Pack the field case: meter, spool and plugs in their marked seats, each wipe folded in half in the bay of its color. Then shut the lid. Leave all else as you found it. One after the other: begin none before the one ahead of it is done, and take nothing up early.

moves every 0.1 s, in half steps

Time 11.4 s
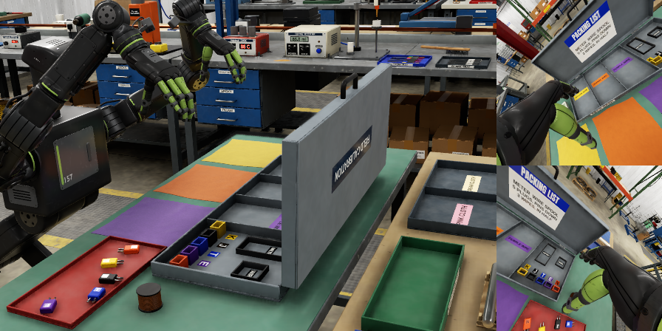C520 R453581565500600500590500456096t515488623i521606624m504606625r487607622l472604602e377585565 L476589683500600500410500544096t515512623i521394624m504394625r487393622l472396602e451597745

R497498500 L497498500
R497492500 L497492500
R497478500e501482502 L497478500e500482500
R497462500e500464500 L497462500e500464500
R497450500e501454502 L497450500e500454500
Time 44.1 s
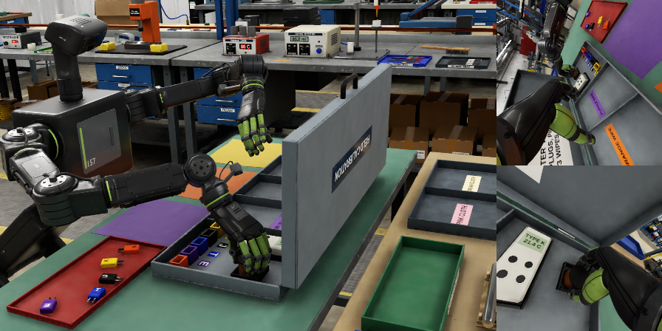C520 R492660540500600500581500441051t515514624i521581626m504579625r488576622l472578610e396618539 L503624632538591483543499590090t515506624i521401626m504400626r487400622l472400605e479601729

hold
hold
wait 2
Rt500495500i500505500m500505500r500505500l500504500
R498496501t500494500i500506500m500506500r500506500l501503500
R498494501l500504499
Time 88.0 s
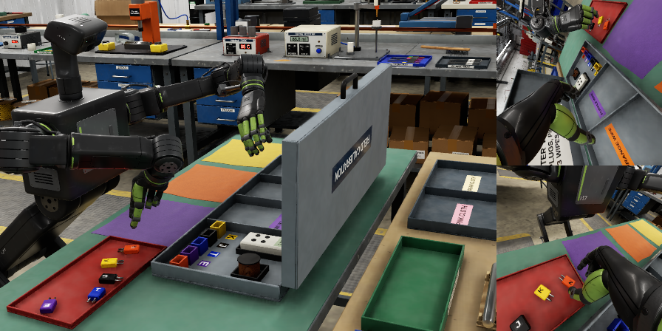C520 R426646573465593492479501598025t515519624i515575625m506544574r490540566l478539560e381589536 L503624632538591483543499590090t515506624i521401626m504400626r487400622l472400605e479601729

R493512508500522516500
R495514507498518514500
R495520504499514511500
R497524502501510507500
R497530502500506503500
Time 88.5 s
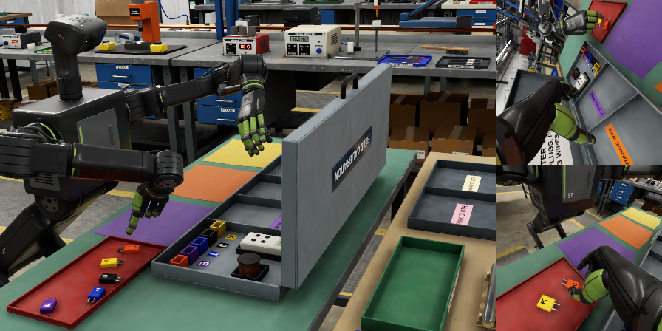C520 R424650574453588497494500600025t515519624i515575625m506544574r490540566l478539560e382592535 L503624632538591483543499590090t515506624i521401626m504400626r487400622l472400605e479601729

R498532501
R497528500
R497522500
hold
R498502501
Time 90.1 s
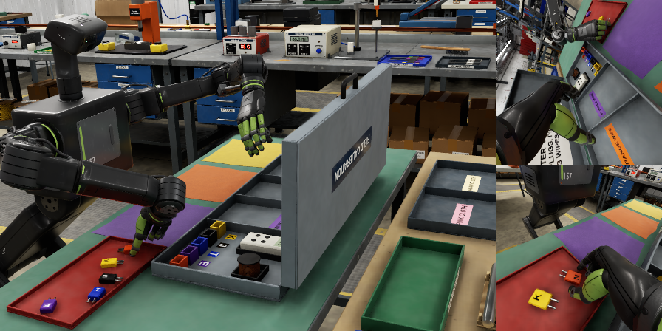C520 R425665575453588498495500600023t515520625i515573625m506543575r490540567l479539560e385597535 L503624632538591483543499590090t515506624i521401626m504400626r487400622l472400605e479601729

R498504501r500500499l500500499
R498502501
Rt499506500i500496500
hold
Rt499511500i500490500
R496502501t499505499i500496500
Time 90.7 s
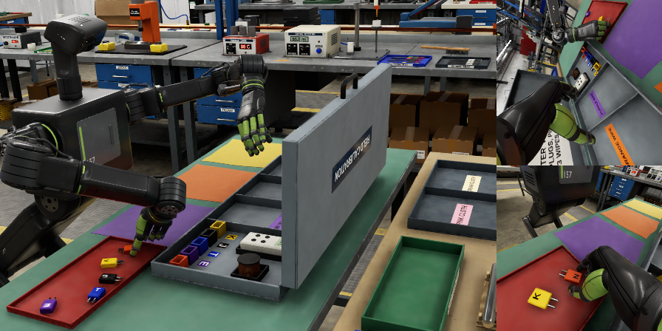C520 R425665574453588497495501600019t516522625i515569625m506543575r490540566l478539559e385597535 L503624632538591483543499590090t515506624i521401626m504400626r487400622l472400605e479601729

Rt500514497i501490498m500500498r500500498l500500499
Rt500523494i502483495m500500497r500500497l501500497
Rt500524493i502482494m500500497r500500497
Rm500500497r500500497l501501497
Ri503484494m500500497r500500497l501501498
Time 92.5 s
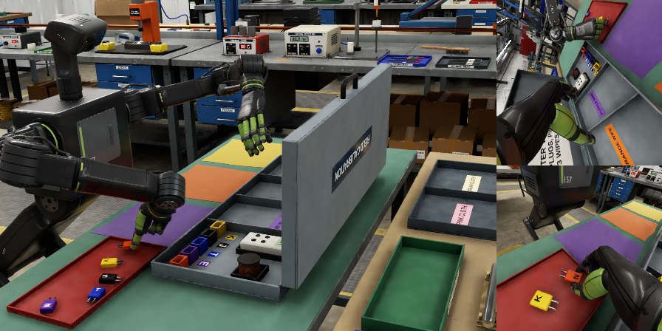C520 R425661575453588498495500600011t515529624i516564625m506545563r490543556l478542551e384596535 L503624632538591483543499590090t515506624i521401626m504400626r487400622l472400605e479601729

R500454500502502499500i501492498
R502450499500502497500
R503454495497504490500
R507462489496506482500
R510472484496508475500
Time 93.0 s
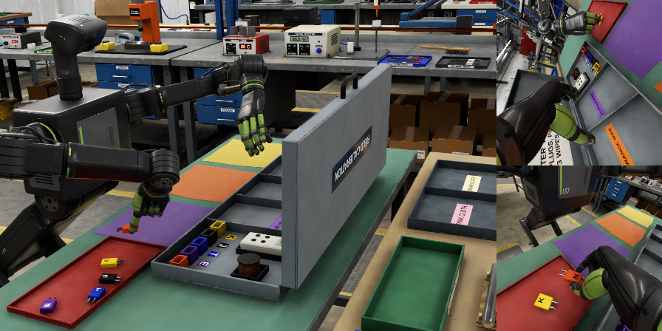C520 R426650573460592498499501600011t516529624i515565625m506545562r490543556l478542551e379591534 L503624632538591483543499590090t515506624i521401626m504400626r487400622l472400605e479601729

R515476480495510471500
R517478479495510468500
R517482479494510467500
R517484479494512467500
R515484480494512467500e452498495
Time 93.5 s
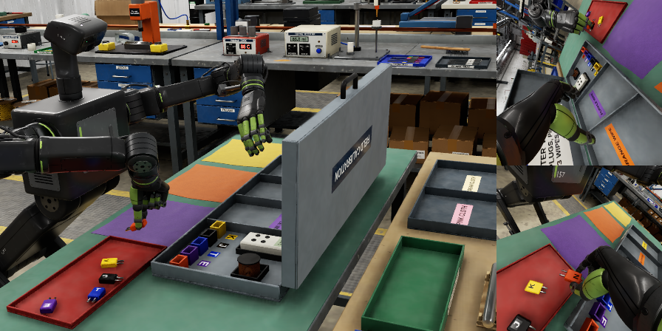C520 R432645568487599496509505599011t516529624i515565625m506545562r490543556l478542551e367590532 L503624632538591483543499590090t515506624i521401626m504400626r487400622l472400605e479601729

R513484482494510467500
R513486482494510467500
R513488482494510467500
R513490482494510467500
R515492483494508467500
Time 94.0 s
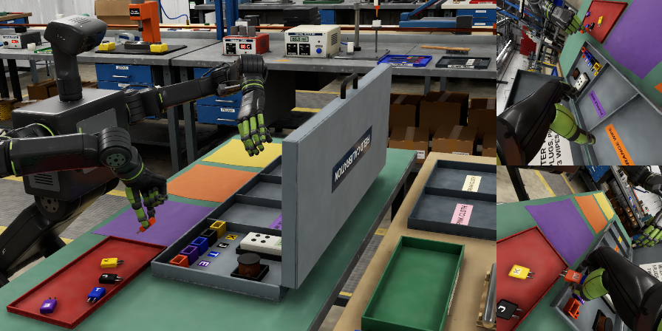C520 R437642562517598490521506598011t516529624i515565625m506545562r490543556l478542551e354593530 L502624631538591483543499590090t515506624i521401626m504400626r487400622l472400605e479601729

R513494484494508467500
R513494484492508468500
R515494483491510466500
R515496483491510466500
R515498483492508468500
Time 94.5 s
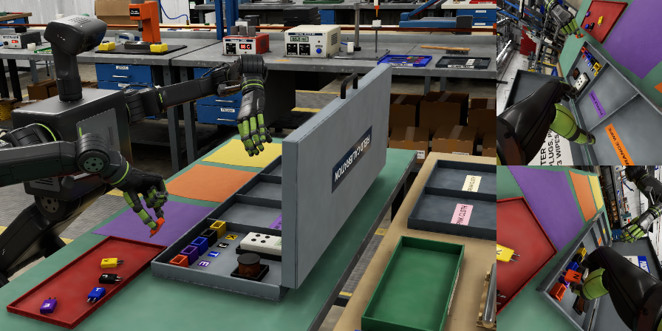C520 R442641557543589482530506595011t516529624i515565625m506545562r490543556l478542551e343599530 L502624631538591483543499590090t515506624i521401626m504400626r487400622l472400605e479601729

R513500484492506468500
R514500486491506466500
R514500486491508466500
R514500486489508467500
R515502483488506466500
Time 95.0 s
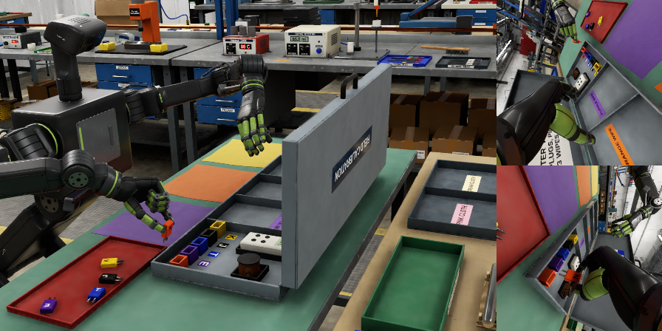C520 R448641552567568470538503592011t516529624i515565625m506545562r490543556l478542551e335606531 L502624631538591483543499590090t515506624i521401626m504400626r487400622l472400605e479601729

R515504483489506467500
R513506487490504472500
R509510493491504476500
R505520496496502485500
R502524499498502491500
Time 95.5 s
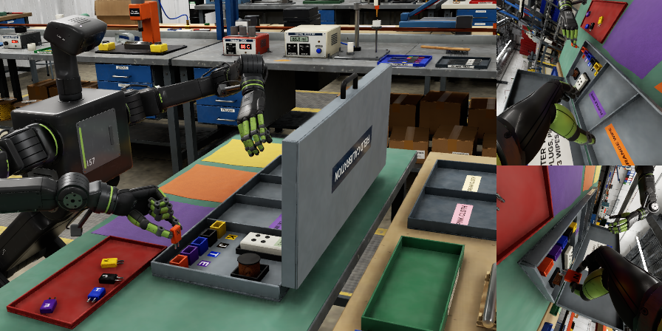C520 R452643548579549463542500591011t516529624i515565625m506545562r490543556l478542551e331610531 L502624631538591483543499590090t515506624i521401626m504400626r487400622l472400605e479601729

R500522500
R498516501
R498506501
hold
R500498503
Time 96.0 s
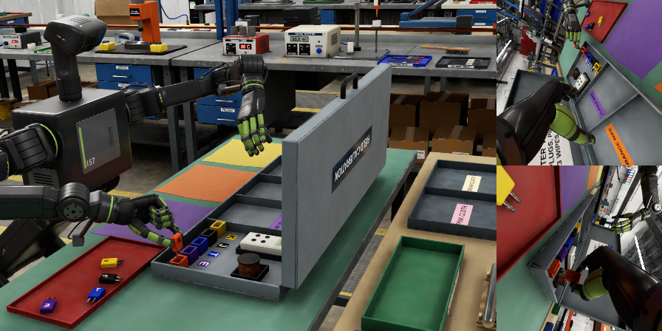C520 R452647548580547462543500590011t516529624i515565625m506545562r490543556l478542551e331610531 L502624631538591483543499590090t515506624i521401626m504400626r487400622l472400605e479601729

hold
hold
R498500501498498501500
R498504504
R499508506500496503500
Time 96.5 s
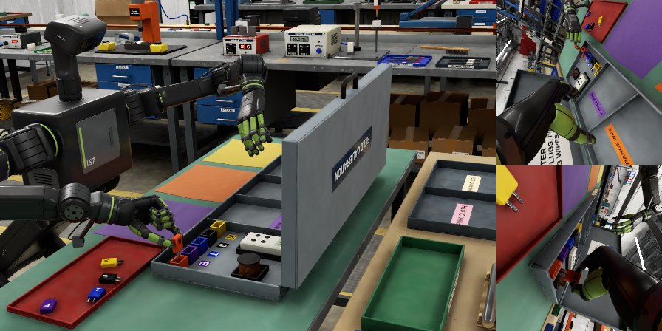C520 R452648548580547463542500591011t516529624i515565625m506545562r490543556l478542551e332610531 L502624631538591483543499590090t515506624i521401626m504400626r487400622l472400605e479601729

R499510506498494504500
R500508503
R500508503498498501500
R500510503
R498510504
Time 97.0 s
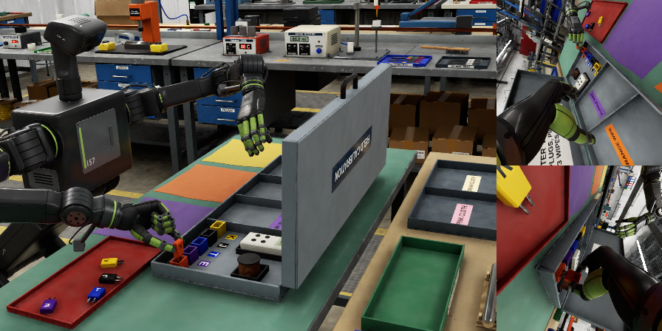C520 R452651548580549465539502592011t516529624i515565625m506545562r490543556l478542551e333610531 L502624631538591483543499590090t515506624i521401626m504400626r487400622l472400605e479601729

R497510502
R498508501
R498508501
R500510503
R498510501
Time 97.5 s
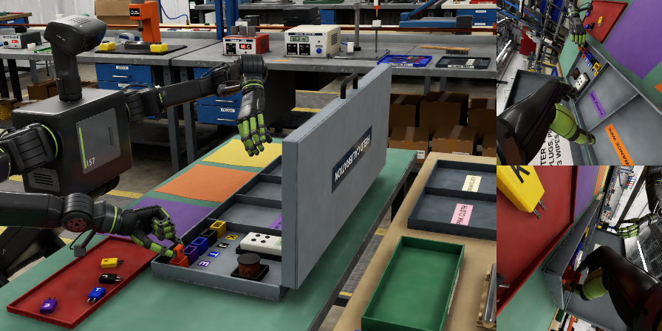C520 R452655548580549465539502592011t516529624i515565625m506545562r490543556l478542551e334611531 L502624631538591483543499590090t515506624i521401626m504400626r487400622l472400605e479601729

R498508501
R498506501
R500506503
hold
hold
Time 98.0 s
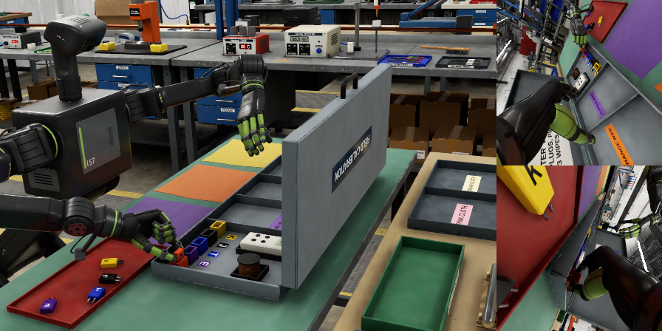C520 R452657548580549465539502592011t516529624i515565625m506545562r490543556l478542551e334611530 L502624631538591483543499590090t515506624i521401626m504400626r487400622l472400605e479601729

hold
Rt500504500i500495499
Rt499500500i500499500
Rt500498500i500502500
Rt500496500i500504500
Rt500494500i500506500m500500502r500499502l500499501
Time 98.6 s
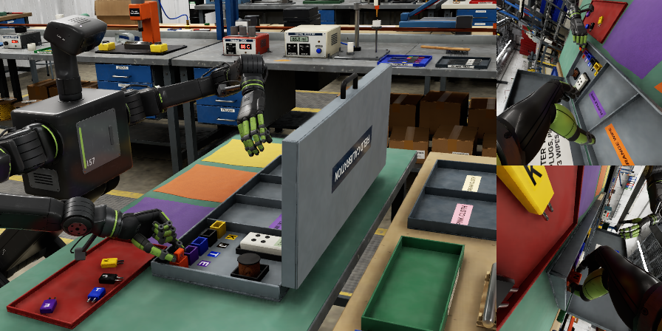C520 R452657548580549465539502592015t516526624i515567625m506545562r490543556l478542551e334611530 L502624631538591483543499590090t515506624i521401626m504400626r487400622l472400605e479601729

Rm500499506r500496504l500500503
Rt499497500r500499505l500499503
Rm500500506r500499503l501498506
Rm500500505r500501505
Rm500499505l500500503
